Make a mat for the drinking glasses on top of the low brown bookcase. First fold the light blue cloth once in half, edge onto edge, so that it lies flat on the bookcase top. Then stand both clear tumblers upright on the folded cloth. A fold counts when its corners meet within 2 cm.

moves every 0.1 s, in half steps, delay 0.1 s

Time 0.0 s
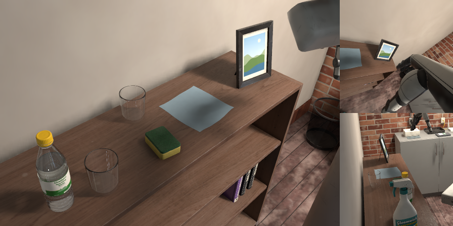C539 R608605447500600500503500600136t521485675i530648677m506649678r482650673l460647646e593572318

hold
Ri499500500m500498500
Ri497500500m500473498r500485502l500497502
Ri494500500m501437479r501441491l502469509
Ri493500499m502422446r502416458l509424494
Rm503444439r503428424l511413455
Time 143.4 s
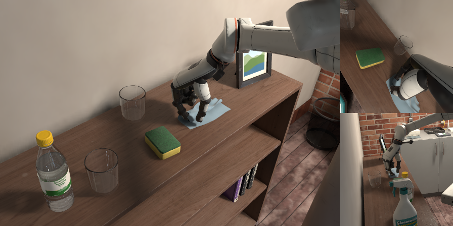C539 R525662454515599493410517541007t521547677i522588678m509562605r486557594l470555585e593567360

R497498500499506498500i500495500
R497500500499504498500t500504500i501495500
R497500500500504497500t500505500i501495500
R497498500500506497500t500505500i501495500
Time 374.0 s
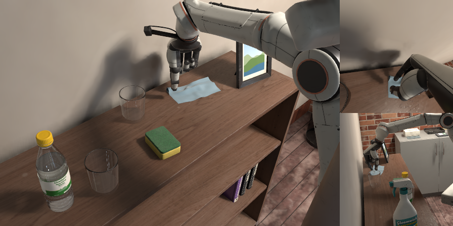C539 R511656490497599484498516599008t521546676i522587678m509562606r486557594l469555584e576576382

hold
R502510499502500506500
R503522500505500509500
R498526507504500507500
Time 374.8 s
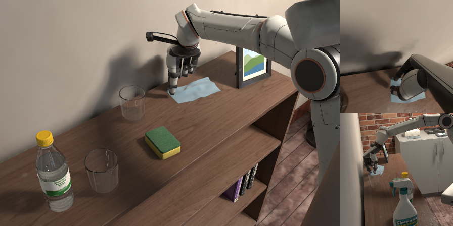C539 R510662493492599486497514599008t521546676i522587678m509562606r486557594l469555584e576577383

hold
hold
R502498499
R500500500
R498504501
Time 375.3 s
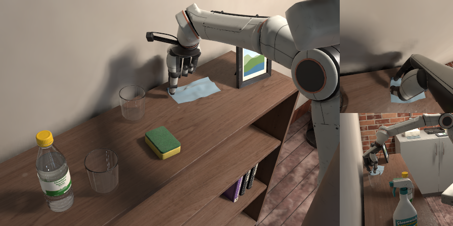C539 R510662493492599486497514599008t521546676i522587678m509562606r486557594l469555584e576577383

R498504504
R498504504501502502500
R500504503
R501504502
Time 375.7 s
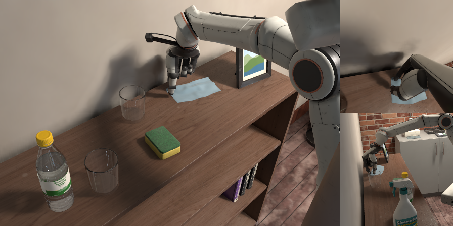C539 R509663494492599487498513599008t521546676i522587678m509562606r486557594l469555584e575577385

R500502500
R502502499
R503502497
hold
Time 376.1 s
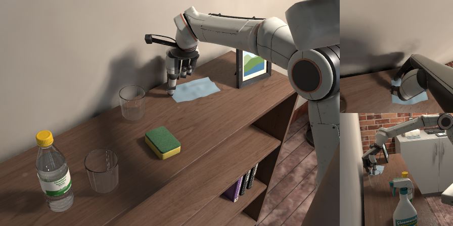C539 R509664495491599487498513599007t521546676i522587678m509562606r486557594l469555584e575578385

hold
R500482497
R499460493
R498436480
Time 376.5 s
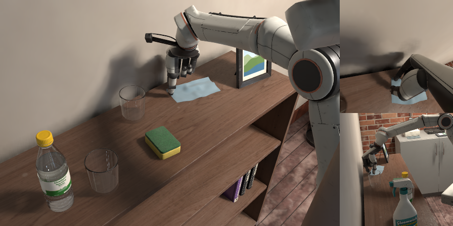C539 R508660494491599487498513599007t521546676i522587678m509562606r486557594l469555584e576577384

R495422464502500499500
R488420444505502496500
R482426425506504495500
R474434416506504495500
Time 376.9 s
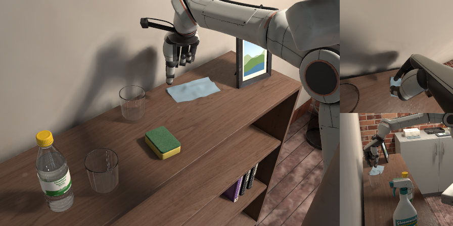C539 R506644483493599490500510600007t521546676i522587678m509562606r486557594l469555584e579573374

R467440417505504493500
R447456424505504493500
R427474431505504493500
R415492442505504493500
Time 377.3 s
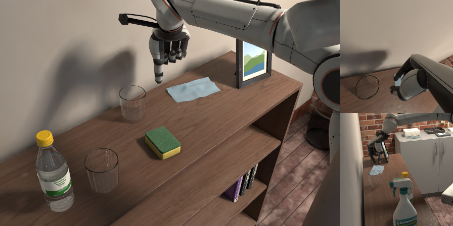C539 R494635468497600496504504600007t521546676i522587678m509562606r486557594l469555584e577571368

R414504453506502495500
R434514467505502496500
R462516480
R485510492
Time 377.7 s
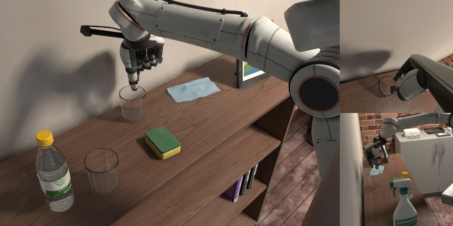C539 R481636461500600500506500600007t521546676i522587678m509562606r486557594l469555584e570574369

hold
hold
R502498499500500500500i500501500
Rt500493502i500509502m500500505
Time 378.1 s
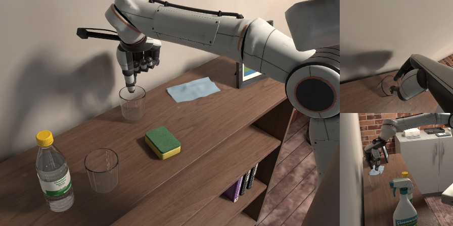C539 R479637461500600500506500600008t521546676i522587678m509562606r486557594l469555584e568574369

Rt500475504i501523504m499502527
Rt500455502i504538503m498530558
Rt501450498i506541500m496571564
Rt501464496i510537496m501582542
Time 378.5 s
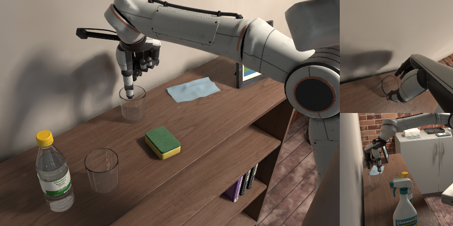C539 R479637461500600500506500600062t521513680i524618682m507575651r486557594l469555584e568574369

Rt500480495i508523495
Ri505512497m503525500
Rt500497499
Rt500499500
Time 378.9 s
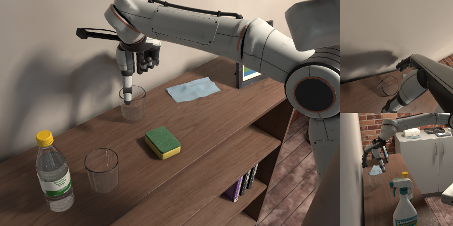C539 R479637461500600500506500600136t521485675i533649677m509648678r486557594l469555584e568574369

hold
Rt500508502i500497501m500497500
R503502497t500514502i500492501m500491500
R504506499t500512501i500489501m500488500
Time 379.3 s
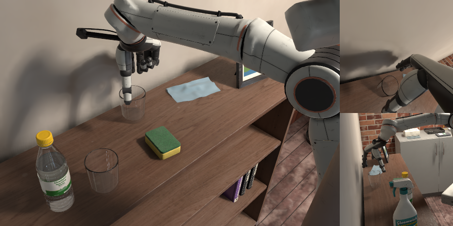C539 R479637461500600500506500600136t522489676i533647678m509648678r486557594l469555584e568574369

R503504500501500502500t500511500i501489500m500489500
Rt500508500i501490500m500488500
Rt500504500i500496500m500495500
Rt500503500i500496500m500495500
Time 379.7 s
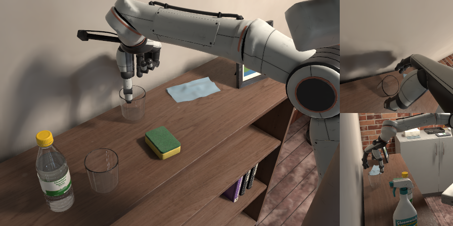C539 R479638461500600500506500600107t522503677i534632678m509631678r486557594l469555584e568574369

Rt500499500i500501500m501500500
Rt500505500i500498500m500497500r500500498l501501499
R502500499t500501500r500499500l501500500
R501512502t500503500r500500499
R500530503t500511500i500494500m500493499r500500497l500500497
R501546502t499500500i500501500m500499500r500500501l500500501
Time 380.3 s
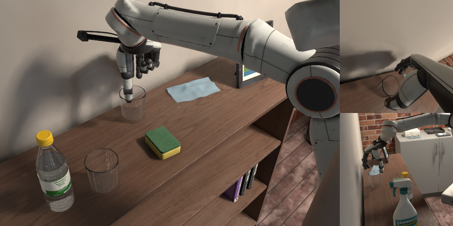C539 R479640461500600500506500600102t522506677i534630678m509629678r486557593l470555584e568574369

R503550500t500505500i500497500m500496500r500500499l500501499
R502544499t500496499m500500501r500500502l500500502
R502534499t500503500i500499500m500497500
R502518499502500499500t500510499i500496500m500494499r500501497l501500498
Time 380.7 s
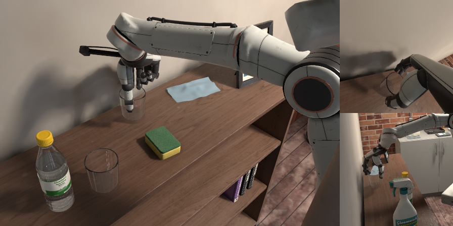C539 R479651461500600500506500600094t522510677i534626678m509625678r486557593l469556584e567575370

Rt500498500i500498500m500500499r500500501l501500501
R503496497500500500500m500502500
Rt500501500i500499500m500497501l500500502
Rt500511500i500493500m500489501
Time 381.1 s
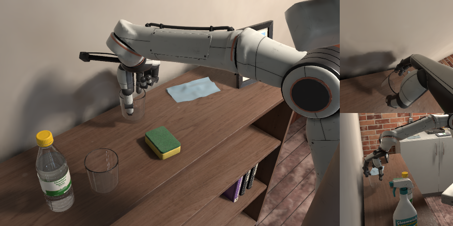C539 R479652461500600500506500600093t521510677i534624678m509624678r486557594l470555585e567575370

Ri500489500m500488500
Rt500511500i500489500m500488500
Rt500498500i500489500m500494500
Rt500502499i500500499m500498499r500500499
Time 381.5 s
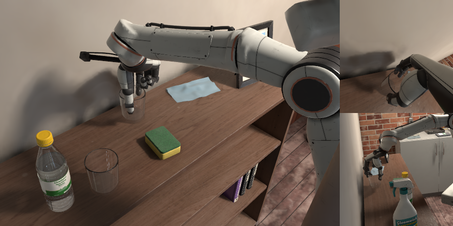C539 R479652461500600500506500600071t521520677i534613678m509612679r486557594l470556585e567575370

Rt500511499i500498499m500495498r500500496l501500497
Rt501522497i499497499m500493497
Rt501521498i499493500m500491498r500500496l501501496
Rt501522497i499489499m500487498r500500496l501501496
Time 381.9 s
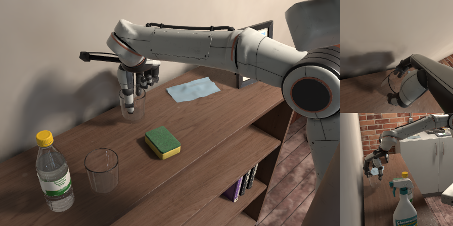C539 R479652461500600500506500600069t522522676i534613678m509612678r486557591l470556582e567575370

Rr500500496
Rr500501496l501501497
Rr500501496l500501497
R502494499
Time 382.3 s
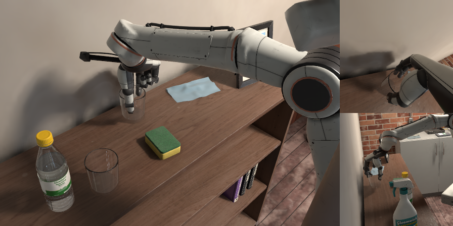C539 R479652461500600500506500600068t522522676i534612678m509611678r486557586l470557578e567575370

R503480500r500501496l500501497
R511466506
R531460523r499501497l500501497
R551464540
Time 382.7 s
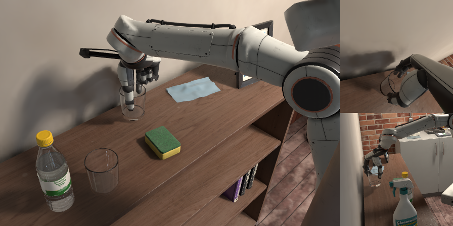C539 R481648463500600500506500600068t522522677i534612678m509610678r486558582l470558574e569574370

R567476555r499502498l500501498
R575488562
R577496563
R575494562
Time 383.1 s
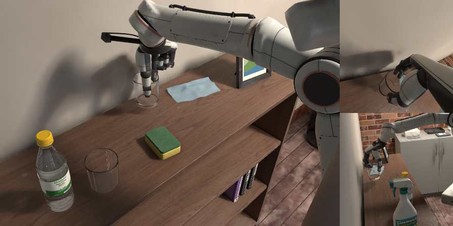C539 R495644475500600500506500600067t521522676i534612678m509608678r486560580l469560572e575573372

R578492562
R578494562
R570496556
R558500548
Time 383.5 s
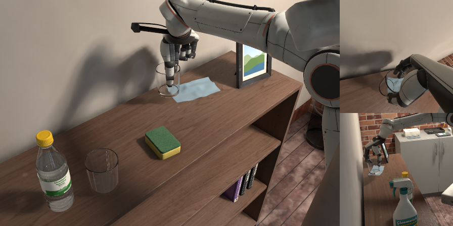C539 R512644489500600499506501600067t521522676i534612678m509608678r486560580l469560572e579573374

R538512528
R518520511
R506512500
hold
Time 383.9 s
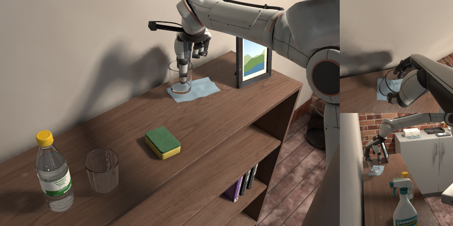C539 R518648494500600499506501600067t521522676i534612678m509608678r486560580l469560572e580573376

hold
hold
R502496499
R502498499
R502504499
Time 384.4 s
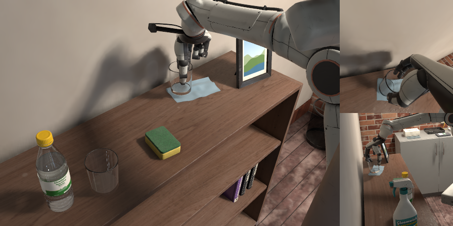C539 R518648494500600500506500600067t521522676i534612678m509608678r486560580l469560572e580573376

R503508497
R503508497
R502506499
R502506499
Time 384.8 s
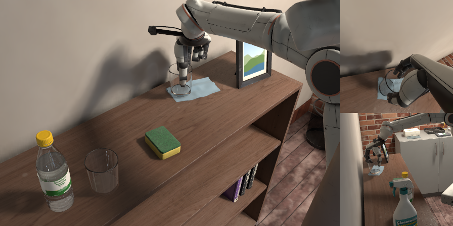C539 R518650494500600500506500600067t521522676i534612678m509608678r486560580l469560572e580573376

R503508497
R503508497
R502508499t503522497m500492498r500501499
R502494499
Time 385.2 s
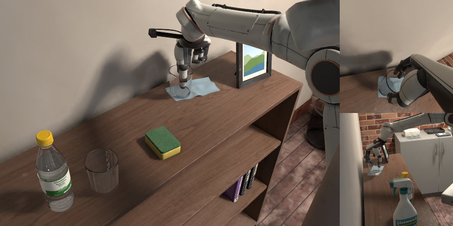C539 R519652495500600500506500600067t521522676i534612678m509608678r486560580l469560572e580573376

hold
hold
hold
hold
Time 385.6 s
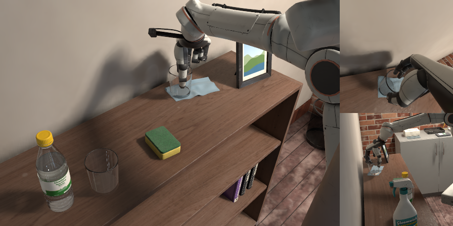C539 R519651495500600500506500600067t522522677i534612678m509608678r486561579l469560572e579573376

hold
R502498496t501512499i499494500m500495499
Rt500501500i500499500m500499500
R502498499t500499500i500501500m500501500
R502498499t500499500i500501500m500502500
Rt500499500i500502500m500502500
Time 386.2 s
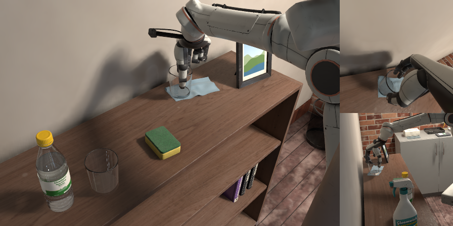C539 R518651495500600500506500600070t522520677i534614678m509609678r486561579l469560572e579573376

Rt500498500i500503500m500503500
Rt500492500i500508500m500510500r500498503l500499502
Rt500488500i500513500m500515500r500497509l501497508
Rt500489500m500513500r500499507l501498505
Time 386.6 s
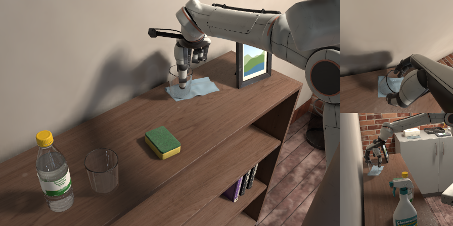C539 R518651494500600500506500600081t522515677i534619678m509616678r486559581l469559573e579573376

Ri500504500r500499504l502496505
Rr500500503l501498504
Rl501498504
R502488499r500500503
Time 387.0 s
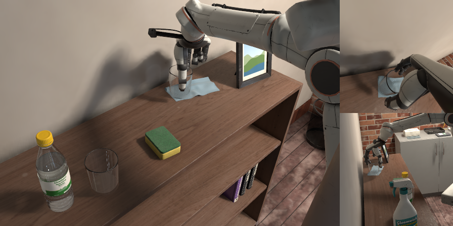C539 R518651494500600500506500600099t522507677i534627678m509626678r486558587l470555580e579573376

R503470497r500500503l500500502
R501448492t500498500i500502500m500502500r500500503l500500502
R495430483r500500503l500501502
R484432461500496500500
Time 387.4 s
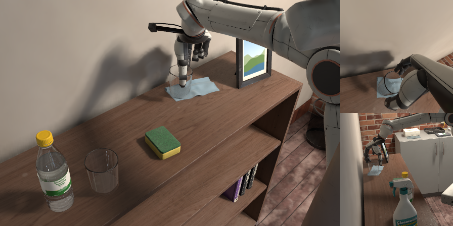C539 R518644494500600500506500600100t522505677i534627678m509627678r486558592l470555584e580572375

R468458430500490497500
R455480406500486494500
R451492399500486494500
R453494398500486494500
